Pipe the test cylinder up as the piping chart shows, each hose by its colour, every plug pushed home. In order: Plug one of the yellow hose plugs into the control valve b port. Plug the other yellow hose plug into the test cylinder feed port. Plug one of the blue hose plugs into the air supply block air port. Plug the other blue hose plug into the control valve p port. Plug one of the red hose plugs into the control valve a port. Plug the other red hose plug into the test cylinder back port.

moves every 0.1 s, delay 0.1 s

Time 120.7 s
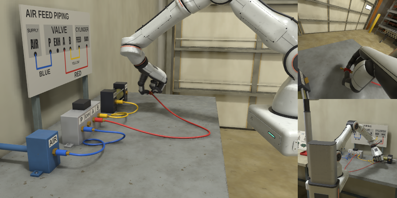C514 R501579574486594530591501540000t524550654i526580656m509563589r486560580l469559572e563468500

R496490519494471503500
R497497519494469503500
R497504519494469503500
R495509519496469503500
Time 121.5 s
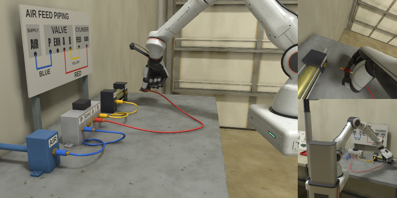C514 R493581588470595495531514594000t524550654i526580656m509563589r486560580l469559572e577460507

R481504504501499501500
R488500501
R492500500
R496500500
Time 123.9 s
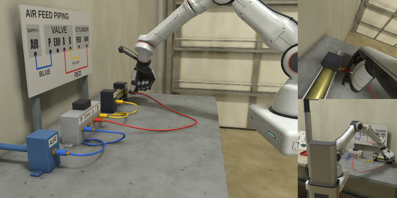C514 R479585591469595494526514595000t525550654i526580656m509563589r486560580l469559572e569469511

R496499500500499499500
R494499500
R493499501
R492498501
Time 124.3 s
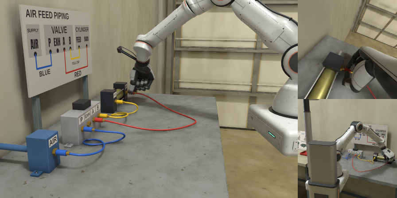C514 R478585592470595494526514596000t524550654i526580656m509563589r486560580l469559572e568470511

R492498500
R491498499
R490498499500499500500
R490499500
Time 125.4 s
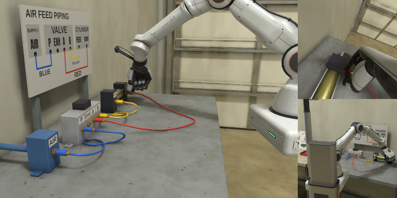C514 R475585592470595494526515596000t522551653i526580656m509563589r486560580l469559572e566473512

R499499499500500500500t501504498i501496498r500501500
Rt500499500i500501500r500499500
R499499499t500499500r500499500
R500496499t501498500i500502500
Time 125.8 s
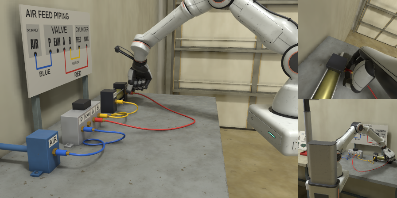C514 R475585592470595494526515596001t521550653i526581656m509563589r486560580l469559572e567472512

R508484497t501498500i500502500
R517469496t501494500i499507500m500499503r500500502l500499502
R531458493t501492501i499510500m500499508r500499505l501496504
R543454491t501499501i499502500m500499508l500499506
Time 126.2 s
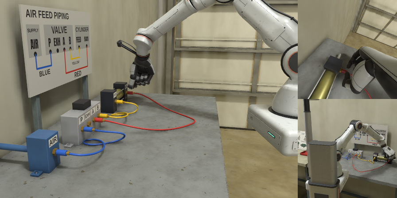C514 R479576591470595494525514596008t523546653i525587656m509563591r486559581l469558573e570467510

R548456490t501497501i499504500m500500509r500498509l501499504
R550459489t501492500i499508500m500500508l501499507
R552463488t499486504i498514504m500500503r500499506
R552464487t496485513i497516514m500500503r500500503l501499505
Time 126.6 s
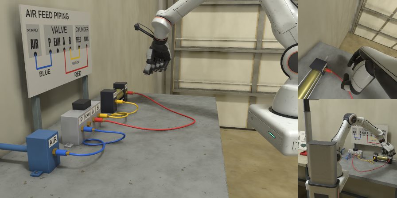C514 R497559588469595494525514596016t524541654i524593656m509562602r486557590l470556579e588451501

R543471488t497486519i498511519m500500502r500500503
R531479491t500490516m500500503
R519488495
R511492498i500503502
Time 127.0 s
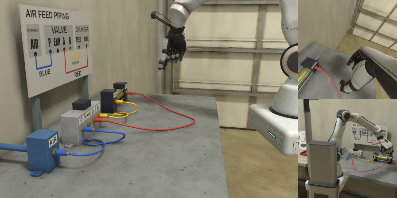C514 R517546583469595494525514596044t521520675i521610676m509562605r486557594l470555584e604442491

R506496499
R503497499
hold
Rt499499500
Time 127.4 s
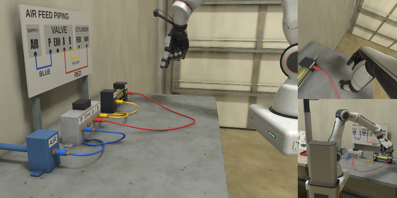C514 R519544583470595494526514596046t522520676i521613678m509562606r486557594l470555584e606441489

hold
hold
hold
hold
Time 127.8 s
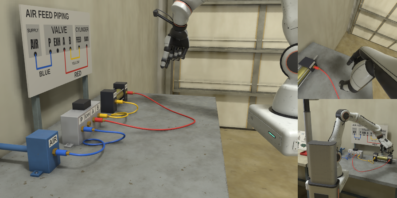C514 R519544583470595494526515596047t521520676i521613678m509562606r486557594l470555584e606441489

hold
hold
hold
hold
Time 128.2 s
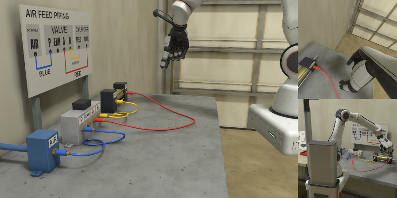C514 R519544583470595494526515596047t521520676i521613678m509562606r486557594l470555584e606441490

hold
hold
hold
hold
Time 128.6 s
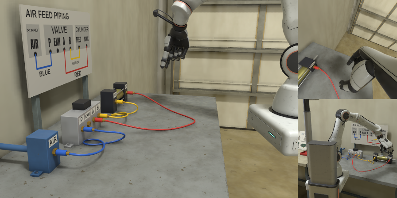C514 R519544583470595494526515596047t521520676i521613678m509562606r486557594l470555584e606441490

done
